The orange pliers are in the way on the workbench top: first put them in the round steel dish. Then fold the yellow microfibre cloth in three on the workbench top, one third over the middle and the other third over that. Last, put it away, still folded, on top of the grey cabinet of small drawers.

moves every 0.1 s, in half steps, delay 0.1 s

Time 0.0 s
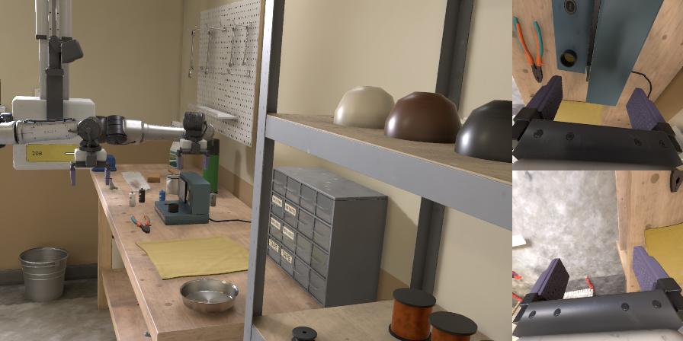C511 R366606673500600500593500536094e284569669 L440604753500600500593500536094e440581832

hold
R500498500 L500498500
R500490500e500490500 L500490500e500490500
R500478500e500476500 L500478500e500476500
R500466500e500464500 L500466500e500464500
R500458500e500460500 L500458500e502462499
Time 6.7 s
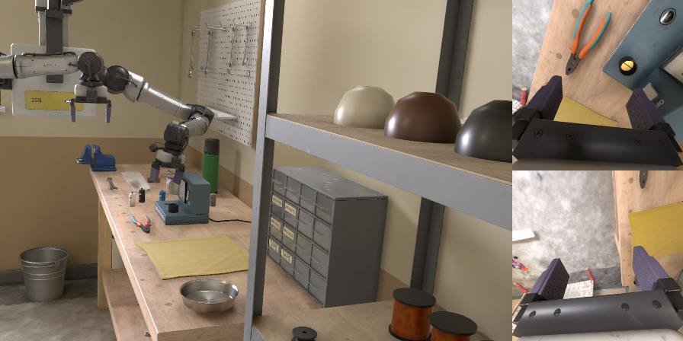C511 R366554672500600500593500536094e285518669 L415616728481598497572516568094e439561809

L460536474501504497500e503506457
L461534476500504496500e503502457
L464532479500504496500e504498459
L470530481500504496500e504496459
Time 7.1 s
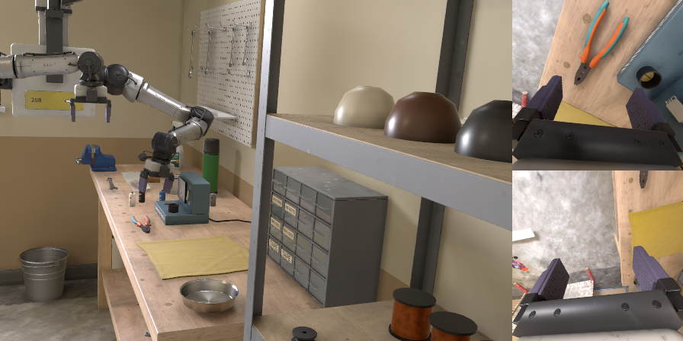C511 R366554672500600500593500536094e285517669 L407623723484599498574514566094e439562800

L473528484500504496500e504496459
L476526486499506494500e505490461
L479524487501506493500e503490462
L484520489501504493500e502490464
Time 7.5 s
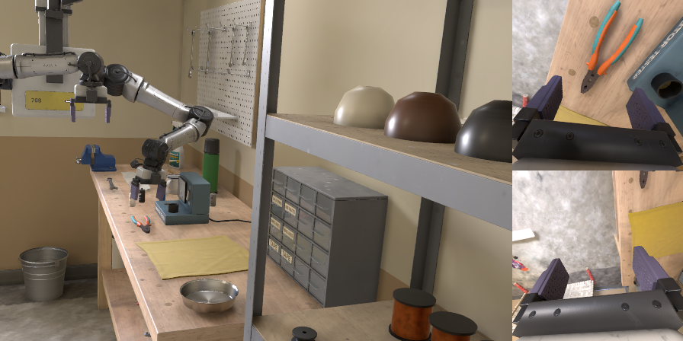C511 R366554673500600500593500536094e285518669 L402628720487599499577511563094e440561794

L488518492499504494500e503488468
L491518495499504494500e502488471
L494516496501504493500e501488473
L496514495501504493500e501486473
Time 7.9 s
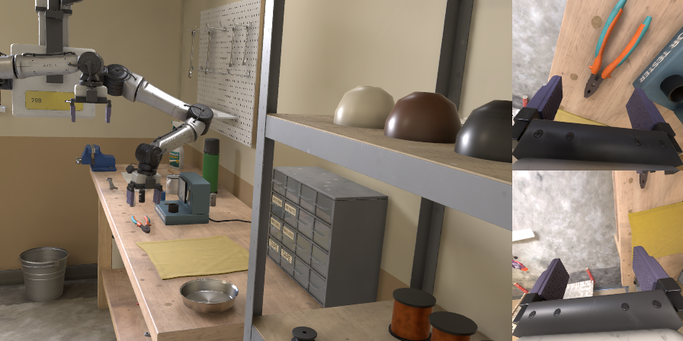C511 R366554673500600500593500536094e285518669 L400632719492600500579506561094e441559787

L498510496499504494500e503486477
L502508499499502494500e503488481
L502508499500502496500e502490484
L502508499500502496500e500490485
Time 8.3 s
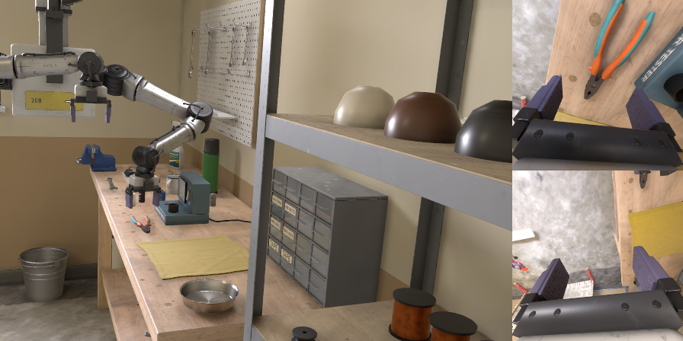C511 R366554673500600500593500536094e285518669 L400635718497600500581502559094e441556781

L502506499500502496500e499494487
Le500494491
L500502500
hold
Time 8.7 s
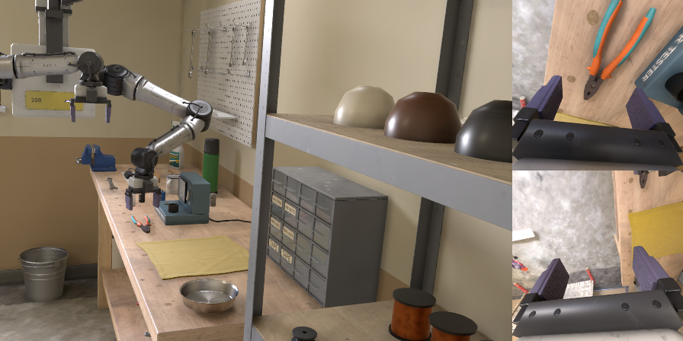C511 R366554673500600500593500536094e285518669 L400636718499600500581500558094e441554779

L500502500499500498500
hold
L500500500
hold
L503502501500500500492
L504518505
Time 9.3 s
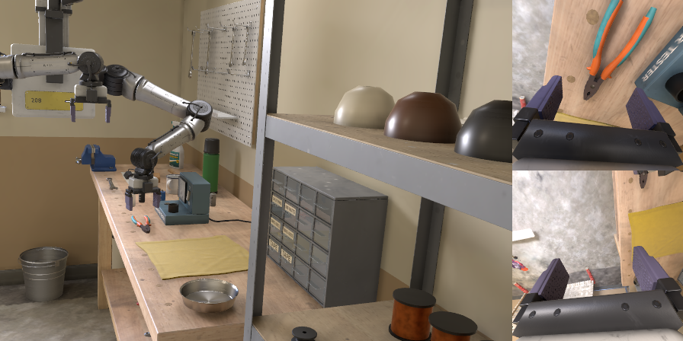C511 R366554672500600500593500536094e285518669 L400636718500600500581500558094e441554779

L505538507
L504558509501498502500
L504566509e489524490
L502556505
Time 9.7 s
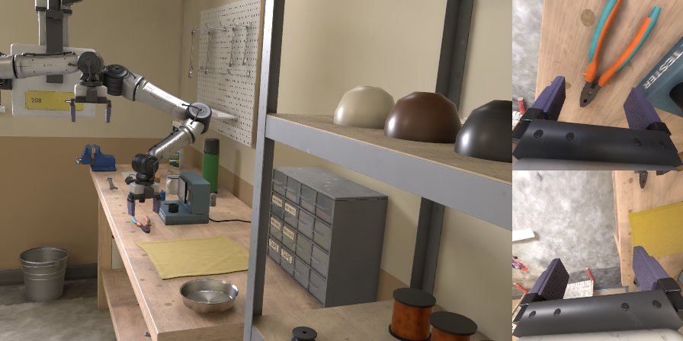C511 R366554672500600500593500536094e285518669 L401643719500600500581500559086e440558779

L503536501
L500516500
hold
L500500500
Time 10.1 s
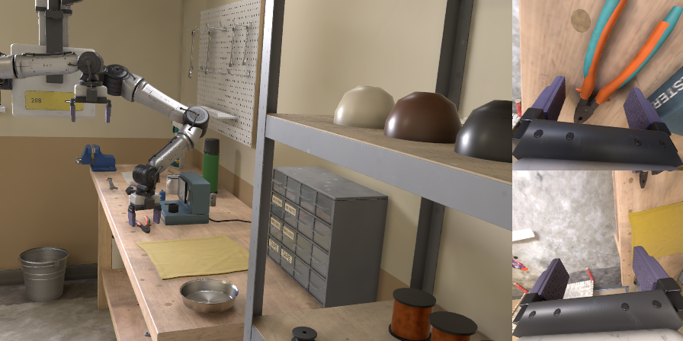C511 R366554672500600500593500536094e285518669 L401652720499600500581500559086e438561777

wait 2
L500504500
L500510500
L500512500
L500512500
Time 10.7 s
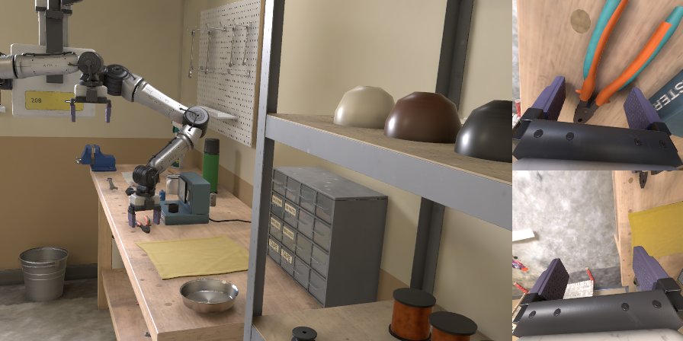C511 R366554672500600500593500536094e285518669 L401653720499600500581501559086e438562777

L500512500
L500512500
L500500500
hold
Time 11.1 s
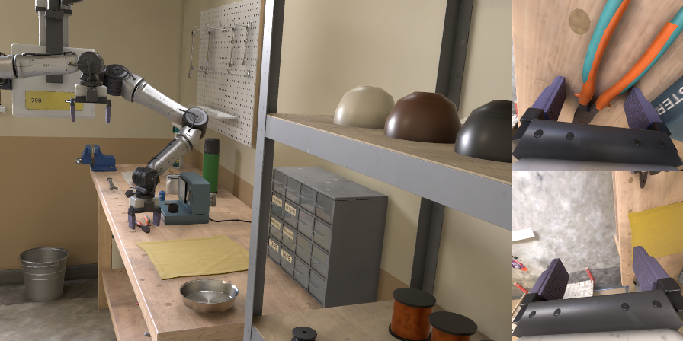C511 R366554673500600500593500536094e285518669 L401654720500600500581500559086e438562777

hold
hold
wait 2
L500498500
L500498500500500500460
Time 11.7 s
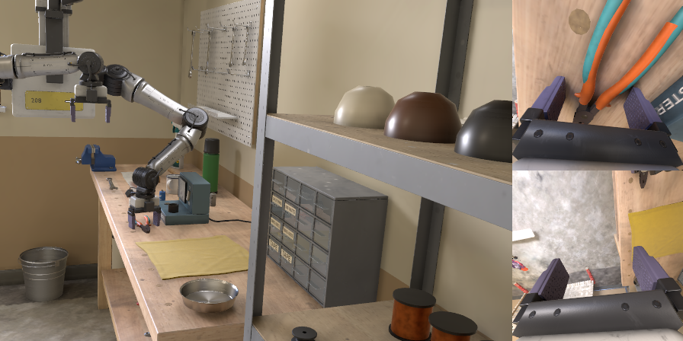C511 R366554672500600500593500536094e285518669 L401654720500600500581500559086e438562777

L500498500500500500460
L500498500500500500460
L500500500500500500460
L500500500500500500460
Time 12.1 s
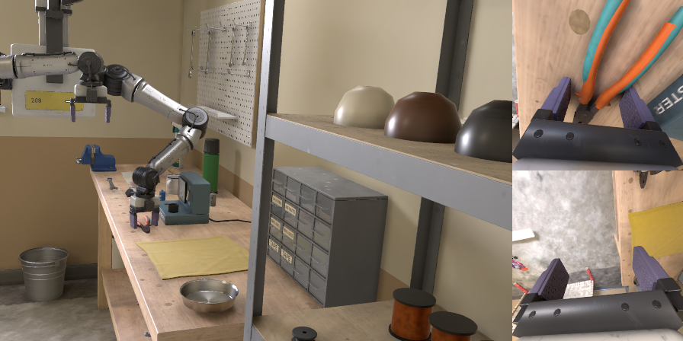C511 R366554672500600500593500536094e285518669 L401654720500600500581500559063e438562777

L500500500500500500460
L500500500500500500490
L500500500500500500490
L500500500500500500490
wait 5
L500486500
L500468500
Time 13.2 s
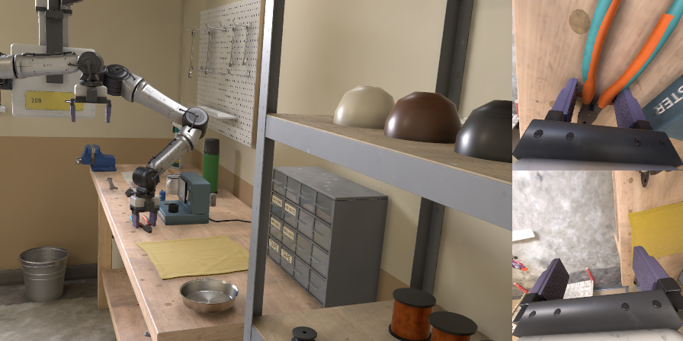C511 R366554672500600500593500536094e285518669 L401654720499600500581500559055e438562777

L495436498
L487408495
L472386491
L462374488e514452492
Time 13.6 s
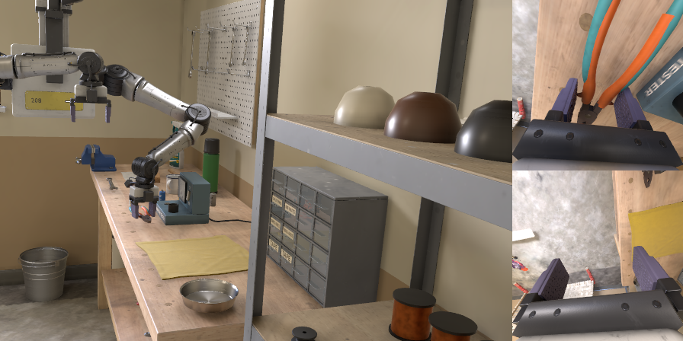C511 R366554673500600500593500536094e285518669 L400642719500600500581500559055e440557779

L456372489
L458380488
L465408491
L478438494
